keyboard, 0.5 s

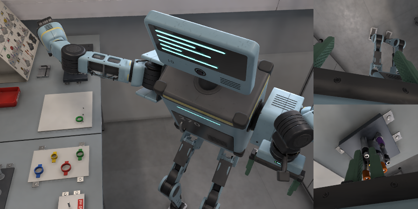R -452 862 1289, 21 98 4, 20 -8 98, 13. L 340 707 484, 0 100 0, -85 0 53, 110. Base. Camera 951, 2 66 75, 100 -3 0

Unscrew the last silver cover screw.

R> f1 s3 k6 q31 l1 x13
